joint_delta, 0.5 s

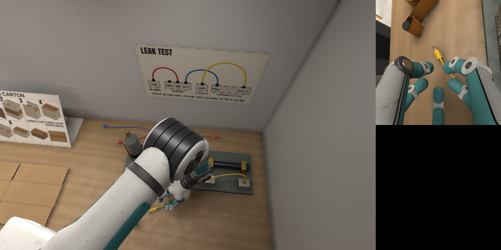R joints 17 78 90 24 50 7, 409 -28 95, -43 45 -78, 54 -56 -63, 34, tips 0 -25 147, 24 -8 146, 15 20 146, -15 20 147, -24 -8 147. Torso joints 954. Base. Camera 235 -199 1069, 49 19 -85, 37 -93 0

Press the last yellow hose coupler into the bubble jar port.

R481546495526463484499i501500500m500500500r500500500l499500500
